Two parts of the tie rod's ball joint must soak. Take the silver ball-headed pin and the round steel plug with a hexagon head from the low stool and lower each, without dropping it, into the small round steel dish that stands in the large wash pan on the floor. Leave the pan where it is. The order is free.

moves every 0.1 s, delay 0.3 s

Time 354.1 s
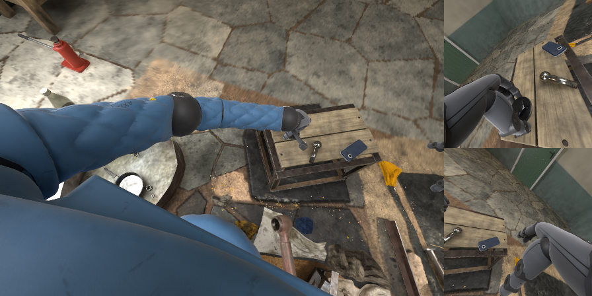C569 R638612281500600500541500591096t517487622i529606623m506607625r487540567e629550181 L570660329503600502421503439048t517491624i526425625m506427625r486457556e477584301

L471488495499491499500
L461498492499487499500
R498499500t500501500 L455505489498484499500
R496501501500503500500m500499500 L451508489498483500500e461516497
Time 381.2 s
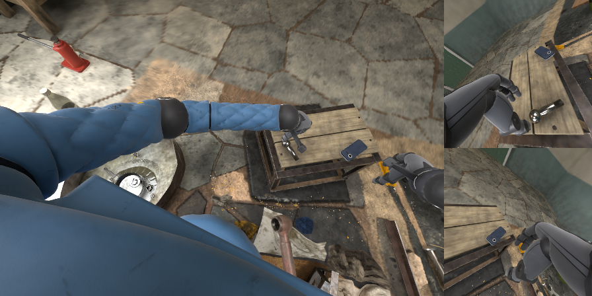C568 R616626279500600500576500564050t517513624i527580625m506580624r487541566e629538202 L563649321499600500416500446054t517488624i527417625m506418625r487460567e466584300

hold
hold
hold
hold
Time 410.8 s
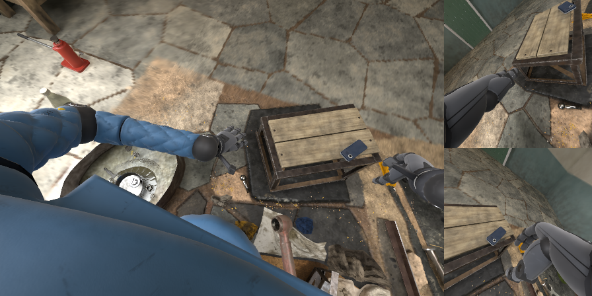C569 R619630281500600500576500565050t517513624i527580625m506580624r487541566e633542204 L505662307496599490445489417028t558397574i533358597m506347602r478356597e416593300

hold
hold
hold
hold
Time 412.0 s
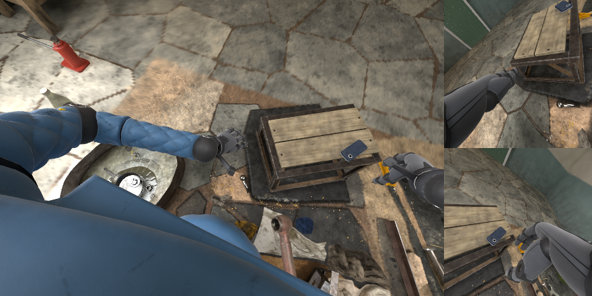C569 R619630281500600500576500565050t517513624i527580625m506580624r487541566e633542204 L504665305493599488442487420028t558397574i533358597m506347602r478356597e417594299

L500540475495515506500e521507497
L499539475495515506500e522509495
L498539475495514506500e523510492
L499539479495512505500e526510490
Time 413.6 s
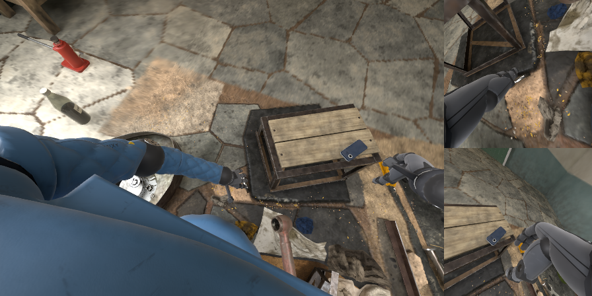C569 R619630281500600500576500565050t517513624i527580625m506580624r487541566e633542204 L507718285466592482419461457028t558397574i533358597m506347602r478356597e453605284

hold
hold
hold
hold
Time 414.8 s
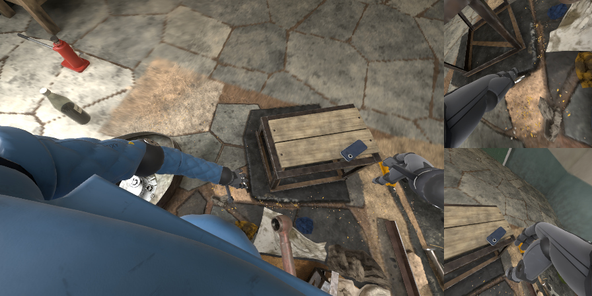C569 R619630281500600500576500565050t517513624i527580625m506580624r487541566e633542204 L507718285466592482419461457028t558397574i533358597m506347602r478356597e452605284

hold
hold
hold
hold
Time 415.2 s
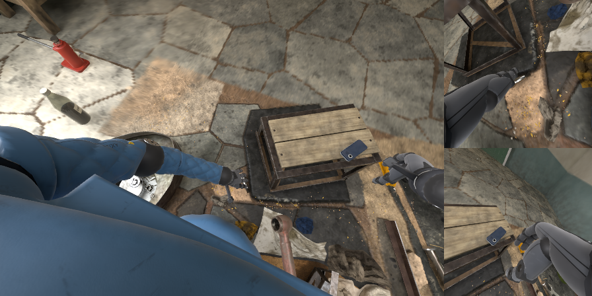C569 R619630281500600500576500565050t517513624i527580625m506580624r487541566e633542204 L507718285466592482419461457028t558397574i533358597m506347602r478356597e452605284

hold
hold
hold
hold
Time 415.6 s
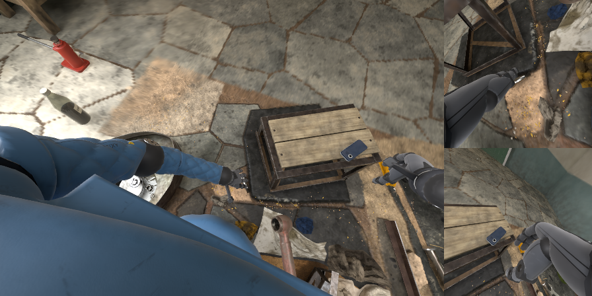C569 R619630281500600500576500565050t517513624i527580625m506580624r487541566e633542204 L507718285466592482419461457028t558397574i533358597m506347602r478356597e452605284

hold
hold
hold
hold
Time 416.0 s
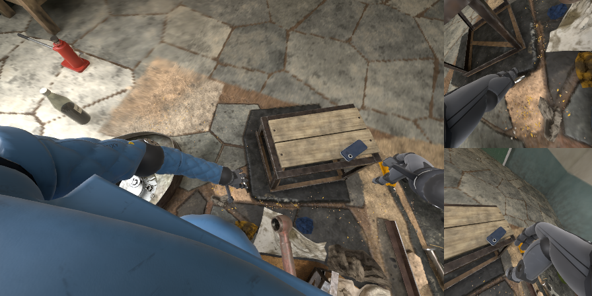C569 R619630281500600500576500565050t517513624i527580625m506580624r487541566e633542204 L507718285466592482419461457028t558397574i533358597m506347602r478356597e452605284

hold
hold
hold
hold
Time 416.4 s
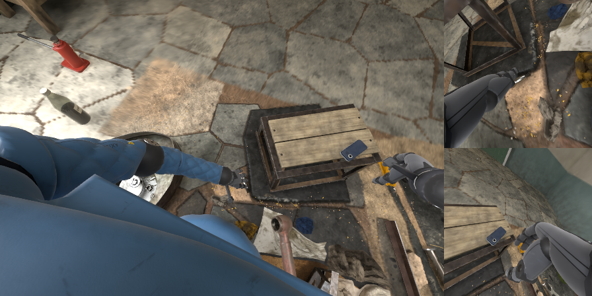C569 R619630281500600500576500565050t517513624i527580625m506580624r487541566e633542204 L507718285466592482419461457028t558397574i533358597m506347602r478356597e452605284

hold
hold
hold
hold
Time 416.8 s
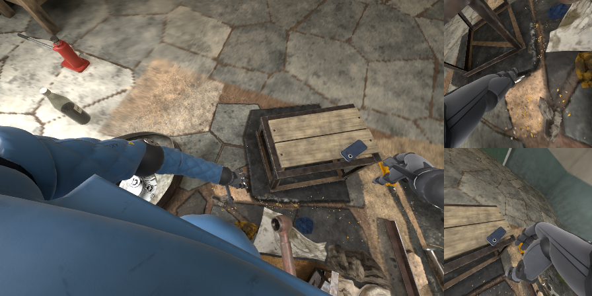C569 R619630281500600500576500565050t517513624i527580625m506580624r487541566e633542204 L507718285466592482419461457028t558397574i533358597m506347602r478356597e452605284

hold
hold
hold
hold
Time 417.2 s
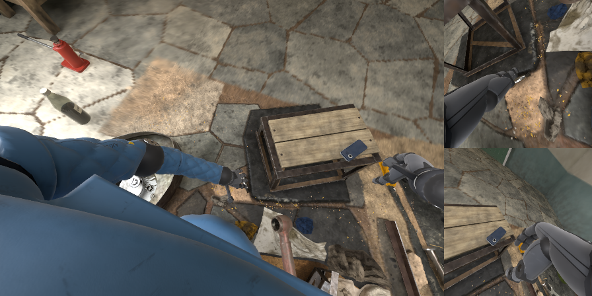C569 R619630281500600500576500565050t517513624i527580625m506580624r487541566e633542204 L507718285466592482419461457028t558397574i533358597m506347602r478356597e452605284

hold
hold
hold
hold
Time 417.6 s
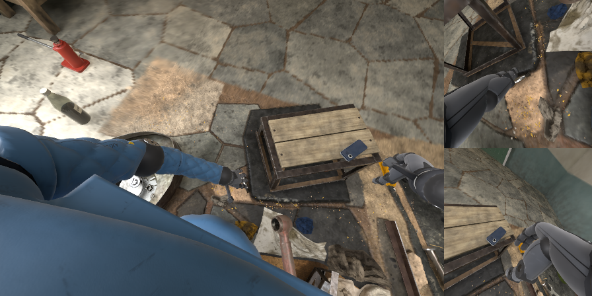C569 R619630281500600500576500565050t517513624i527580625m506580624r487541566e633542204 L507718285466592482419461457028t558397574i533358597m506347602r478356597e452605284

hold
hold
hold
hold
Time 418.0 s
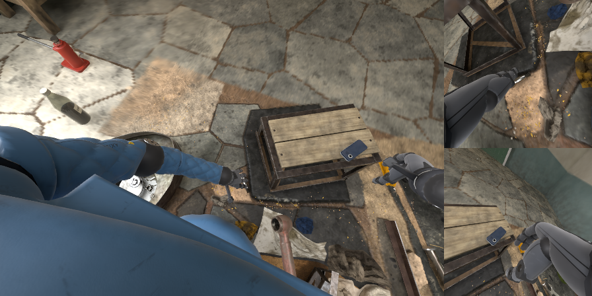C569 R619630281500600500576500565050t517513624i527580625m506580624r487541566e633542204 L507718285466592482419461457028t558397574i533358597m506347602r478356597e452605284

hold
hold
hold
hold
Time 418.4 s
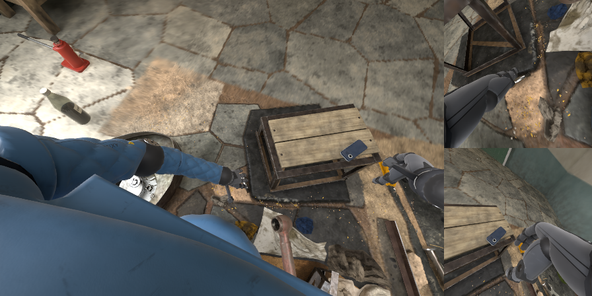C569 R619630281500600500576500565050t517513624i527580625m506580624r487541566e633542204 L507718285466592482419461457028t558397574i533358597m506347602r478356597e452605284

hold
hold
hold
hold
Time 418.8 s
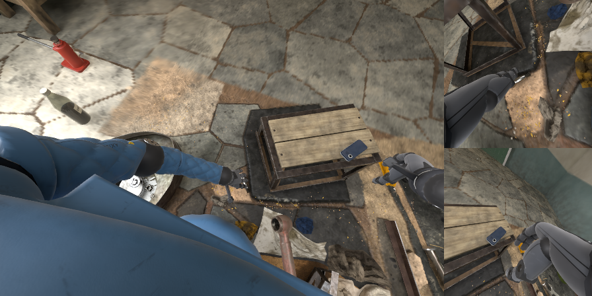C569 R619630281500600500576500565050t517513624i527580625m506580624r487541566e633542204 L507718285466592482419461457028t558397574i533358597m506347602r478356597e452605284

hold
hold
hold
hold
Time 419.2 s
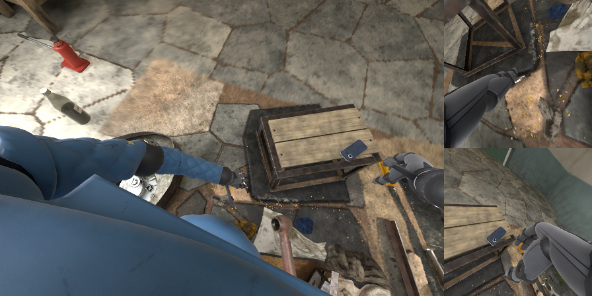C569 R619630281500600500576500565050t517513624i527580625m506580624r487541566e633542204 L507718285466592482419461457028t558397574i533358597m506347602r478356597e452605284

hold
hold
hold
hold
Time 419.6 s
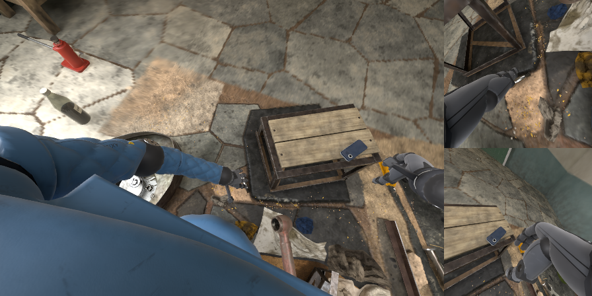C569 R619630281500600500576500565050t517513624i527580625m506580624r487541566e633542204 L507718285466592482419461457028t558397574i533358597m506347602r478356597e452605284

hold
hold
hold
hold
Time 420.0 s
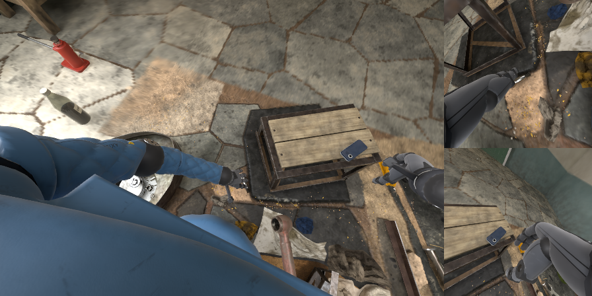C569 R619630281500600500576500565050t517513624i527580625m506580624r487541566e633542204 L507718285466592482419461457028t558397574i533358597m506347602r478356597e452605284

hold
hold
hold
hold
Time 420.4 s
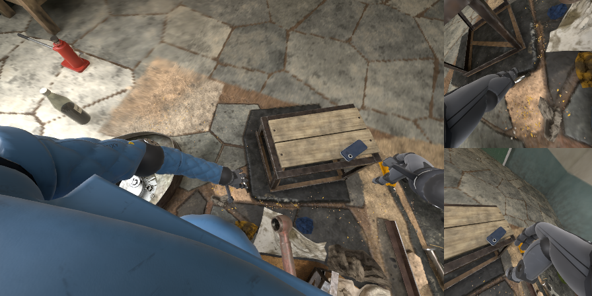C569 R619630281500600500576500565050t517513624i527580625m506580624r487541566e633542204 L507718285466592482419461457028t558397574i533358597m506347602r478356597e452605284

hold
hold
hold
hold
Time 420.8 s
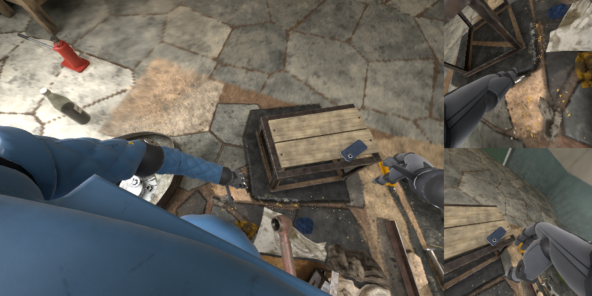C569 R619630281500600500576500565050t517513624i527580625m506580624r487541566e633542204 L507718285466592482419461457028t558397574i533358597m506347602r478356597e452605284

hold
hold
hold
hold
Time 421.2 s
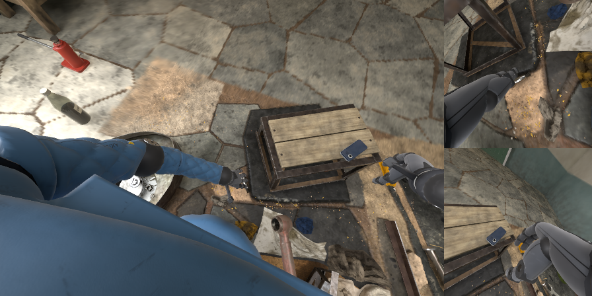C569 R619630281500600500576500565050t517513624i527580625m506580624r487541566e633542204 L507718285466592482419461457028t558397574i533358597m506347602r478356597e452605284

hold
hold
hold
hold
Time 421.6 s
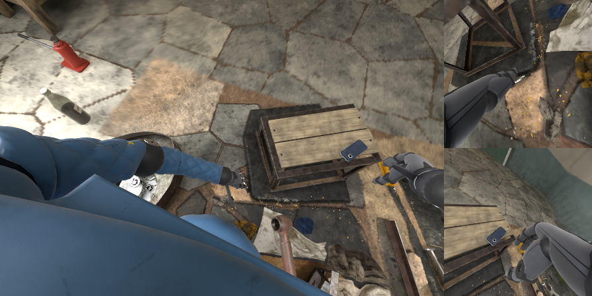C569 R619630281500600500576500565050t517513624i527580625m506580624r487541566e633542204 L507718285466592482419461457028t558397574i533358597m506347602r478356597e452605284

hold
hold
hold
hold
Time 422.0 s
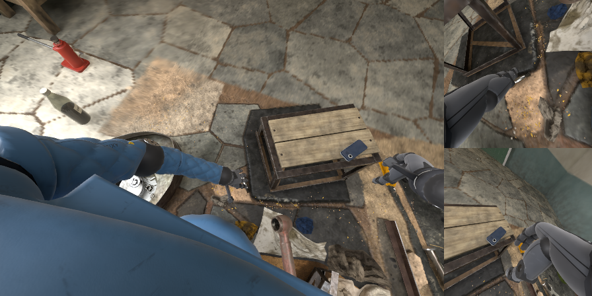C569 R619630281500600500576500565050t517513624i527580625m506580624r487541566e633542204 L507718285466592482419461457028t558397574i533358597m506347602r478356597e452605284

hold
hold
hold
hold
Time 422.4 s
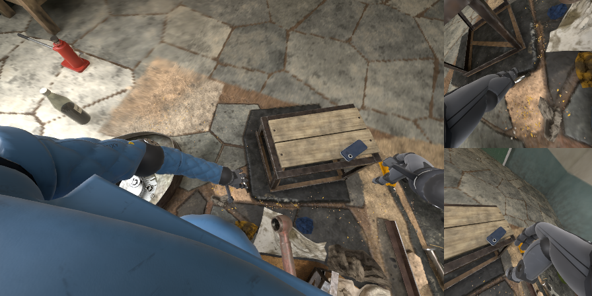C569 R619630281500600500576500565050t517513624i527580625m506580624r487541566e633542204 L507718285466592482419461457028t558397574i533358597m506347602r478356597e452605284

hold
hold
hold
hold
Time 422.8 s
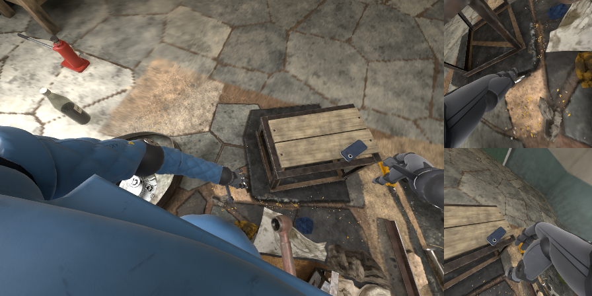C569 R619630281500600500576500565050t517513624i527580625m506580624r487541566e633542204 L507718285466592482419461457028t558397574i533358597m506347602r478356597e452605284

hold
L499504499
L499510499
L498511498500501501500
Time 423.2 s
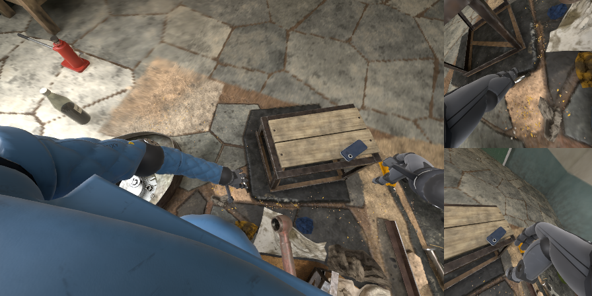C569 R619630281500600500576500565050t517513624i527580625m506580624r487541566e633542204 L507718285466592482419461457028t558397574i533358597m506347602r478356597e452605284

L498509500
L499507500
L499505499500500500500
L500503499
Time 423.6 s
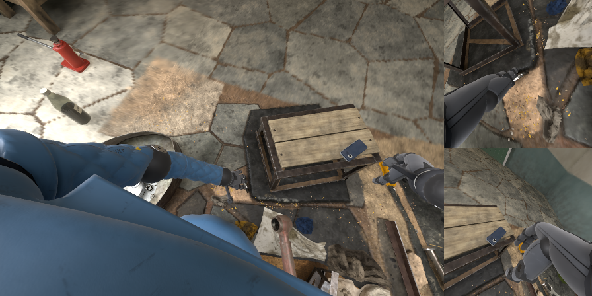C569 R619630281500600500576500565050t517513624i527580625m506580624r487541566e633542204 L507723284465592482419460457028t558397574i533358597m506347602r478356597e459606278

L500502500
L499500500
hold
L497498499
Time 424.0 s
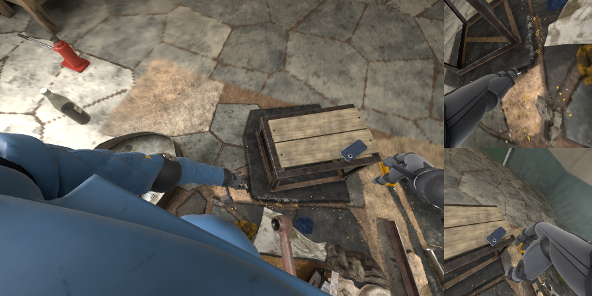C569 R619630281500600500576500565050t517513624i527580625m506580624r487541566e633542204 L507726284465592482419460457028t558397574i533358597m506346601r478356597e467605272

Lm500502502
hold
Lm500503503
hold
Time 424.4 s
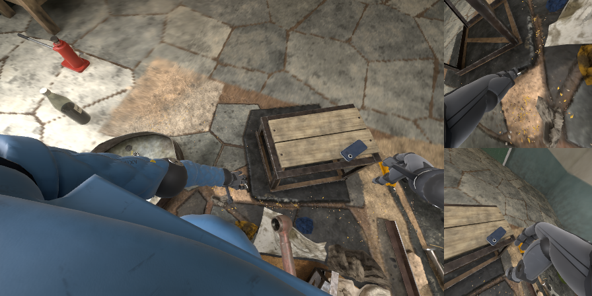C569 R619630281500600500576500565050t517513624i527580625m506580624r487541566e633542204 L508726285466592482418461457029t558397574i533358597m506346599r478356597e468605271

Lm500503504
Lm500503504
hold
hold
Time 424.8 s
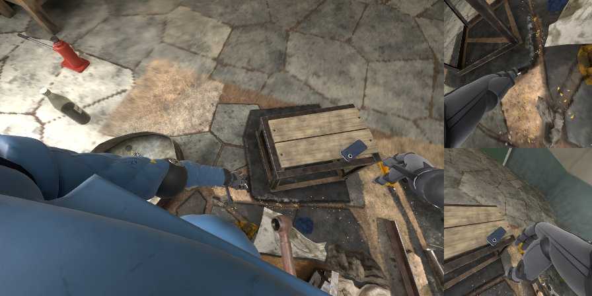C569 R619630281500600500576500565050t517513624i527580625m506580624r487541566e633542204 L508726285466592482418462457029t558397574i533358597m506346600r478356597e468605271

hold
Lm500503504
Lm500504504
hold
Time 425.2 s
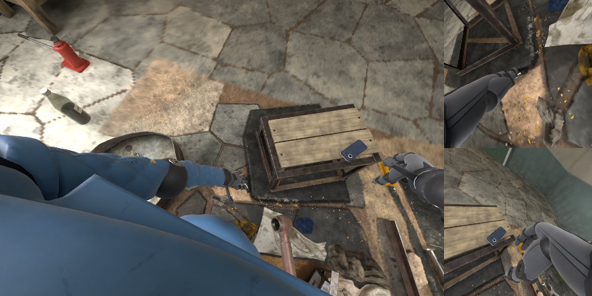C569 R619630281500600500576500565050t517513624i527580625m506580624r487541566e633542204 L508726285466592482418462457028t558397574i533358597m506346601r478356597e468605271

Lm500503504
Lm500503504
hold
Lm500503503
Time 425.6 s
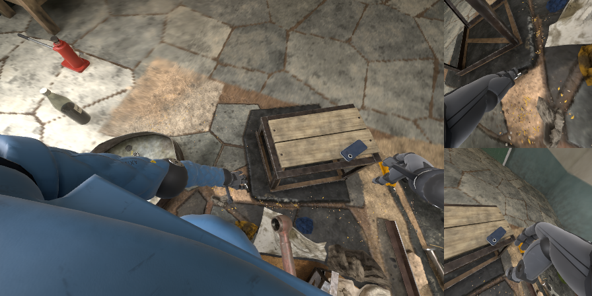C569 R619630281500600500576500565050t517513624i527580625m506580624r487541566e633542205 L508726285466592482418462457028t558397574i533358597m506347601r478356597e468605271

Lm500502502
Lm500503503
Lm500504504
hold
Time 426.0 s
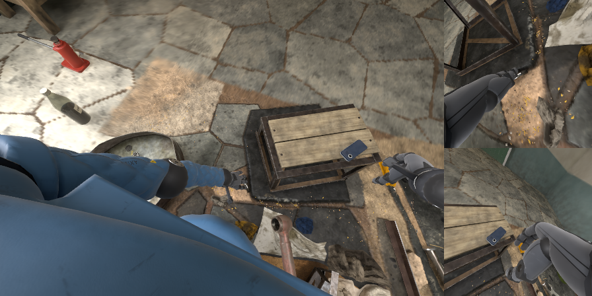C569 R619630281500600500576500565050t517513624i527580625m506580624r487541566e633542205 L508726285466593483418462457028t558397574i533358597m506346601r478356597e468605271

hold
Lm500504504
hold
Lm500504504
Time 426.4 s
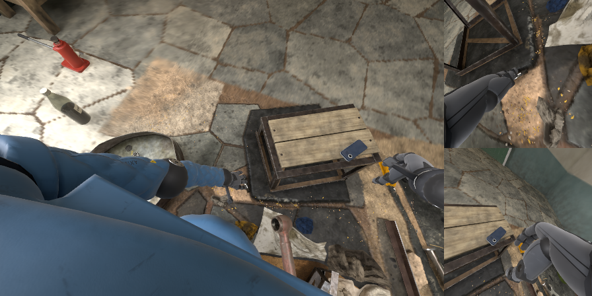C569 R619630281500600500576500565050t517513624i527580625m506580624r487541566e633542205 L508726285466593482418462457028t558397574i533358597m506347601r478356597e468605271

Lm500504505
Lm500504505
hold
Lm500503504
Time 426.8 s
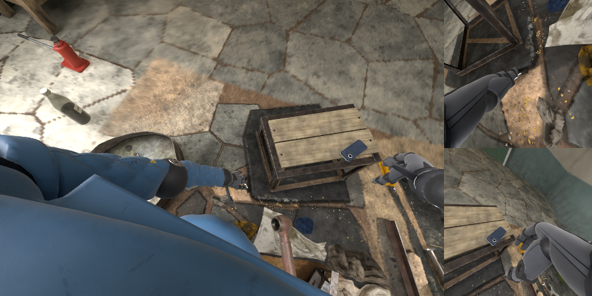C569 R619630281500600500576500565050t517513624i527580625m506580624r487541566e633542205 L508726285466593483418462457028t558397574i533358597m506348602r478356597e468605271

Lm500503503
Lm500503503
Lm500503503
hold
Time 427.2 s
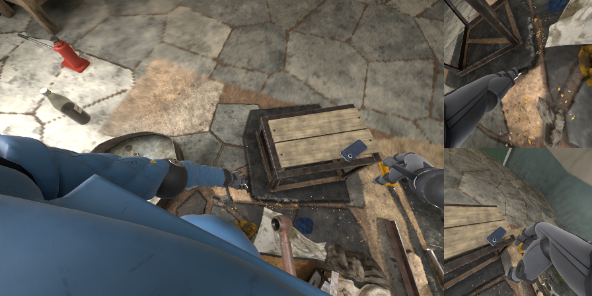C569 R619630281500600500576500565050t517513624i527580625m506580624r487541566e633542205 L508726285467593483418462457028t558397574i533358597m506347602r478356597e469605271

hold
hold
hold
hold
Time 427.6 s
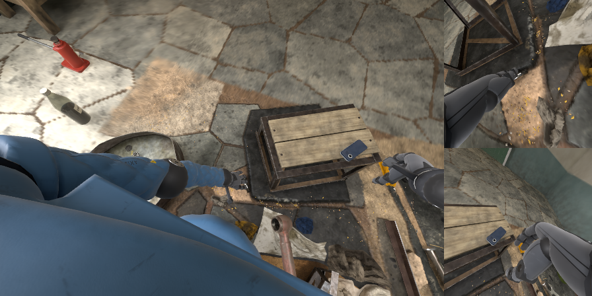C569 R619630281500600500576500565050t517513624i527580625m506580624r487541566e633542205 L508726285466593483418462457028t558397574i533358597m506347601r478356597e468605271

hold
hold
hold
hold
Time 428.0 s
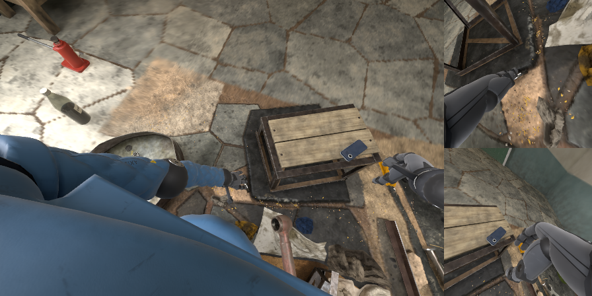C569 R619630281500600500576500565050t517513624i527580625m506580624r487541566e633542205 L508726285466593483418462457028t558397574i533358597m506347601r478356597e468605271

hold
hold
hold
hold
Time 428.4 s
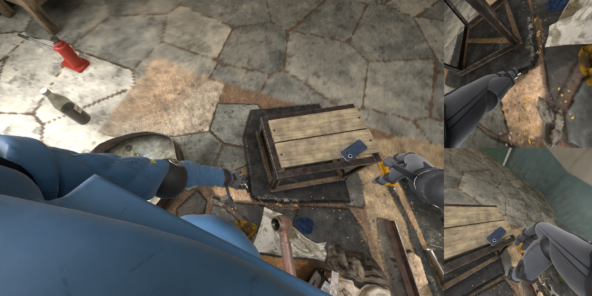C569 R619630281500600500576500565050t517513624i527580625m506580624r487541566e633542205 L508726285466593483418462457028t558397574i533358597m506347601r478356597e468605271

L490496497
L484496495
L482497494
L482499493
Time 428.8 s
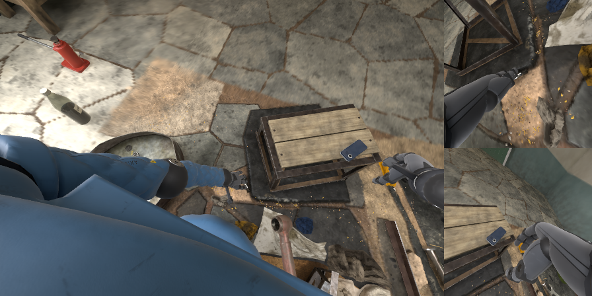C569 R619630281500600500576500565050t517513624i527580625m506580624r487541566e633542205 L507726284466592482418462457028t558397574i533358597m506347601r478356597e465606273

L482499493499499502500
L482498493
L483491495
L484482499499500501500m500499500
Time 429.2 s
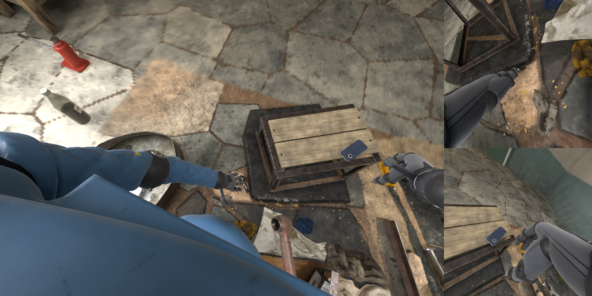C569 R619630281500600500576500565050t517513624i527580625m506580624r487541566e633542204 L500726282466592482418461457028t558397574i533358597m506348602r478356597e454607277

L487476509m500498498
L491475516m500498497
L493477516
L494482512
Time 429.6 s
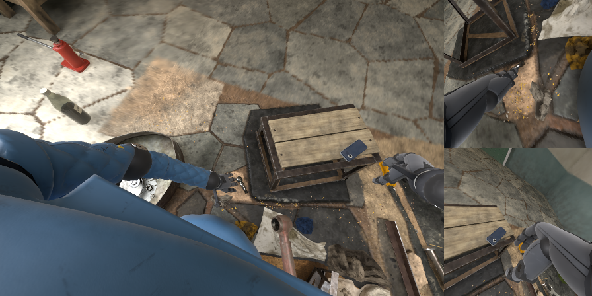C569 R619630281500600500576500565050t517513624i527580625m506580624r487541566e633542204 L494720282465592482419460457028t558397574i533358597m506348603r478356597e441606284

L496490507
hold
hold
hold
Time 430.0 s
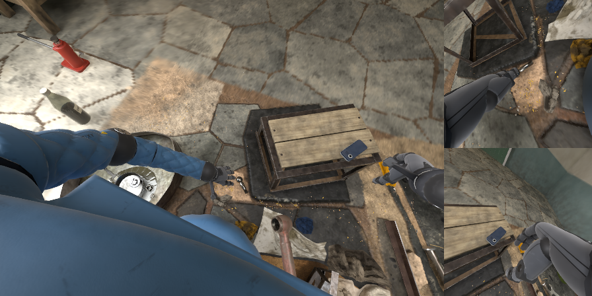C569 R619630281500600500576500565050t517513624i527580625m506580624r487541566e633542204 L492713288464592481419460457028t558397574i533358597m506347601r478356597e434603290

L500498499
hold
hold
hold
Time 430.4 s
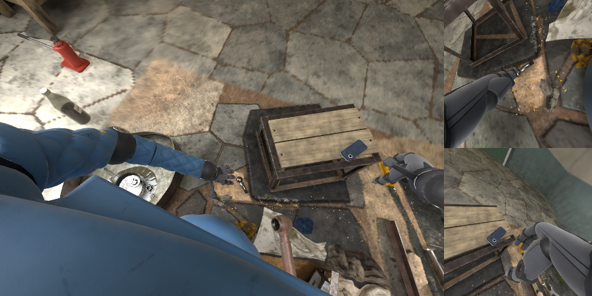C569 R619630281500600500576500565050t517513624i527580625m506580624r487541566e633542204 L492713288464592481419460457028t558397574i533358597m506347601r478356597e434603290

hold
hold
hold
hold
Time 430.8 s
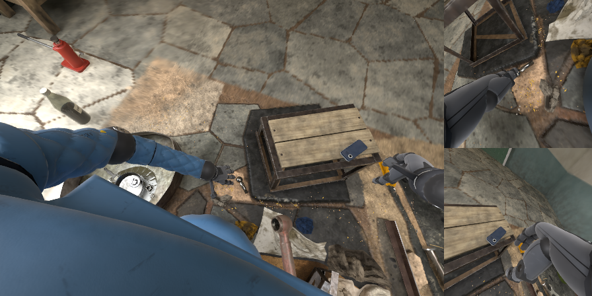C569 R619630281500600500576500565050t517513624i527580625m506580624r487541566e633542204 L492712288464592481419460457028t558397574i533358597m506347601r478356597e434603290

hold
hold
hold
hold
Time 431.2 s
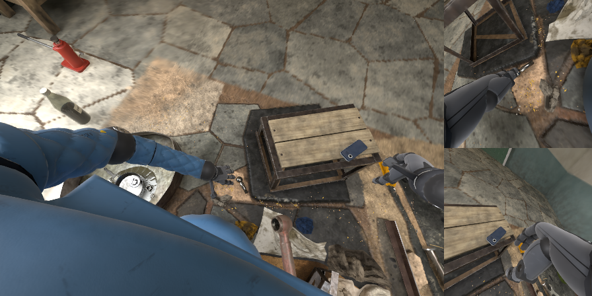C569 R619630281500600500576500565050t517513624i527580625m506580624r487541566e633542204 L492712288464592481419460457028t558397574i533358597m506347601r478356597e434603290

hold
hold
hold
hold
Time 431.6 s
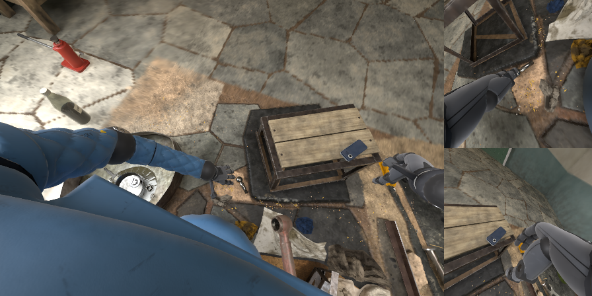C569 R619630281500600500576500565050t517513624i527580625m506580624r487541566e633542204 L492712288464592481419460457028t558397574i533358597m506347601r478356597e434603290

hold
hold
hold
hold
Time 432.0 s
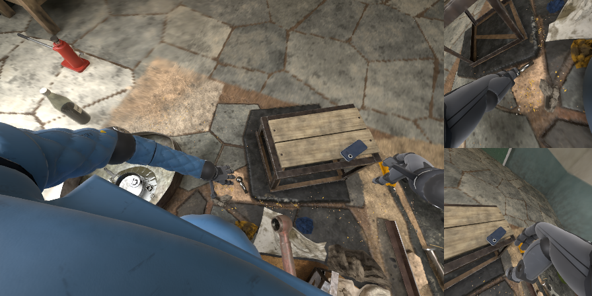C569 R619630281500600500576500565050t517513624i527580625m506580624r487541566e633542204 L492712288464592481419460457028t558397574i533358597m506347601r478356597e434603290

hold
hold
hold
hold
